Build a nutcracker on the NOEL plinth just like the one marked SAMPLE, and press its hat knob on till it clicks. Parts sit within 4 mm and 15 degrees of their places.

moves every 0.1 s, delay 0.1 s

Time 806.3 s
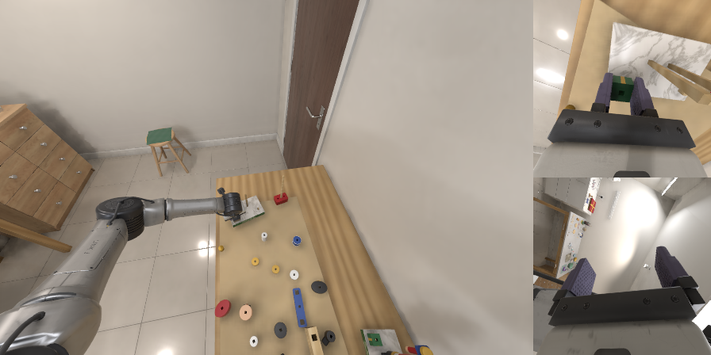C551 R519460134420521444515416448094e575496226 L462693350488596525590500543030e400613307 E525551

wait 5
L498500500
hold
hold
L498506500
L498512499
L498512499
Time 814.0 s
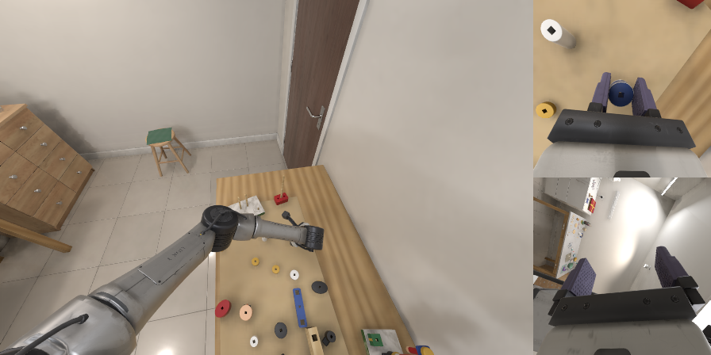C551 R519460134420521444515416448094e575496226 L526693330470584544583500556035e465621304 E525551

L498499501
hold
hold
L493499506500501500500
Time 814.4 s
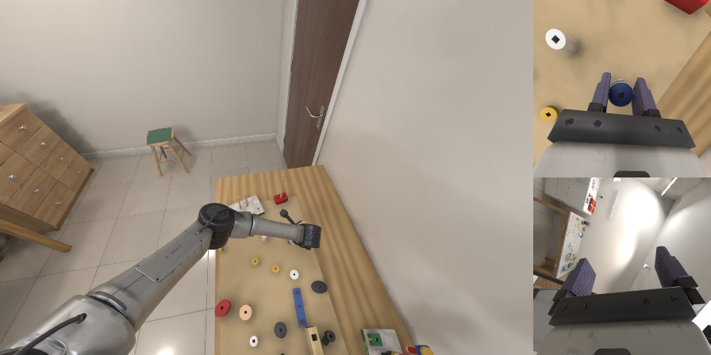C551 R519460134420521444515416448094e575496226 L525692331470584545583500556035e463620306 E525551

L486497512
L477495518500503500500
L472494522500504500500
L468494526500504500500
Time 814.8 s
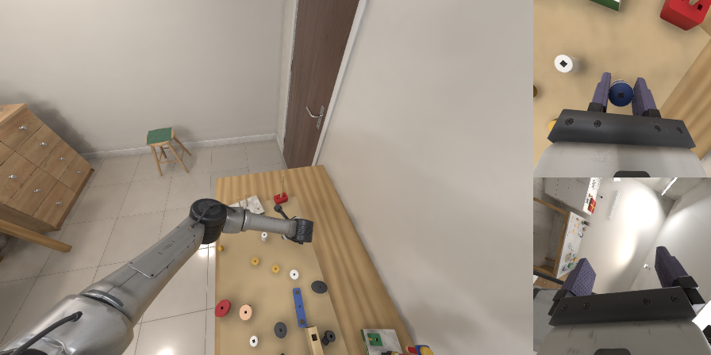C551 R519460134420521444515416448094e575496226 L518690336472584546585500553035e457619309 E525551

L467494528500504500500
L467493528500504500500
L468493526500504500500
L472495523500504500500
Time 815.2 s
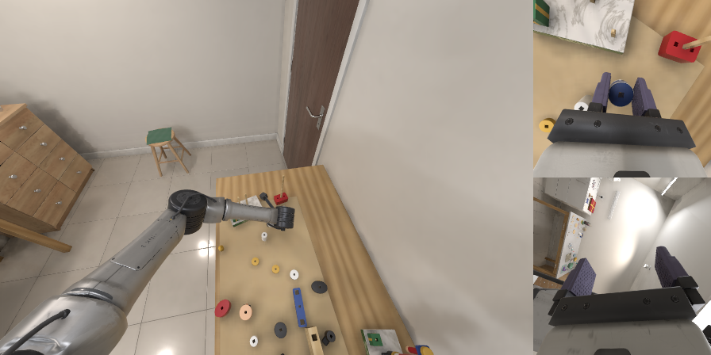C551 R519460134420521444515416448094e575496226 L503688348474584547588500547035e443615314 E525551

L476496520500503500500
L482497515500502500500e485491504
L487497511500502500500
L492498507
